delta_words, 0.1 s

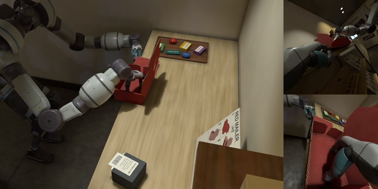R -19 1158 1321, 1 100 0, 71 -1 71, 100, tips 20 -3 153, 29 117 155, 5 118 153. L 0 1235 1677, 17 59 -79, -12 80 58, 0, tips 44 -96 117, 40 -136 149, 7 -49 78. Base. Camera 1979, 1 67 74, 100 -2 0

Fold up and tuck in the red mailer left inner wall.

R down 20 near 1 tipleft 1 close 1t500502501i500500500m500499501 L right 9 up 40 near 5 tipaway 4 cw 2 tipleft 1t500500501i500500501m501499502
